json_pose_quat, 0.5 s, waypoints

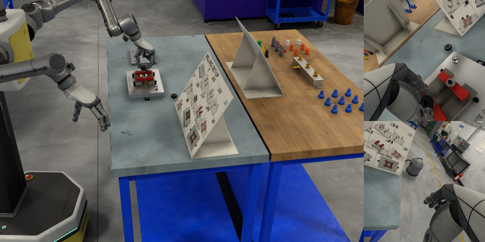R 502 -447 213, 0 1 -100, 94 -34 0, 104, tips 9 -10 133, 25 112 135, 6 113 135, -11 113 131. L 617 249 94, -20 1 -98, -98 1 20, 20, tips 15 -31 134, 25 -68 135, 6 -67 135, -11 -45 61. Base. Camera 843 -1718 1035, -1 84 -54, 100 2 0
{"right": {"position": [0.502, -0.447, 0.213], "rotation": [0.002, -0.819, -0.574, -0.001], "gripper": 0.104, "thumb": [0.009, -0.010, 0.133], "index": [0.025, 0.112, 0.135], "middle": [0.006, 0.113, 0.135], "ring": [-0.011, 0.113, 0.131]}, "left": {"position": [0.617, 0.249, 0.094], "rotation": [0.065, 0.701, -0.706, -0.075], "gripper": 0.020, "thumb": [0.015, -0.031, 0.134], "index": [0.025, -0.068, 0.135], "middle": [0.006, -0.067, 0.135], "ring": [-0.011, -0.045, 0.061]}, "base": [0.000, 0.000, 0.000]}

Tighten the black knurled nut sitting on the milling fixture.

{"right": {"position": [0.502, -0.448, 0.213], "rotation": [0.003, -0.819, -0.574, 0.000]}, "left": {"position": [0.616, 0.247, 0.094], "rotation": [0.028, 0.256, -0.962, -0.095], "gripper": 0.006, "thumb": [0.016, -0.051, 0.128], "index": [0.024, -0.059, 0.132], "middle": [0.006, -0.059, 0.132], "ring": [-0.011, -0.047, 0.060]}}
